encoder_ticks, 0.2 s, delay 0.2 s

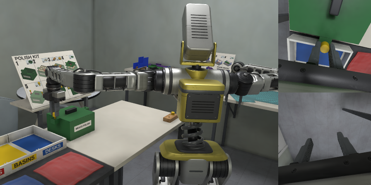R joints 120 84 -111 141 -81 93 -98, 271 -287 163, 0 0 -100, 42 91 0, 60. L joints 84 125 -87 89 -86 88 -72, 120 664 134, 0 0 -100, -58 -81 0, 21. Torso joints 431. Base. Camera -1132 303 610, 96 -4 -27, -3 -100 4
3410,3006,786,3652,1122,3106,928,60,2998,3465,1057,3056,1065,3046,1233,21,431,0,0,2048

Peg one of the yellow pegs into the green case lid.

3410,3003,786,3652,1123,3106,931,60,3001,3460,1036,3049,1065,3028,1229,10,431,0,0,2048
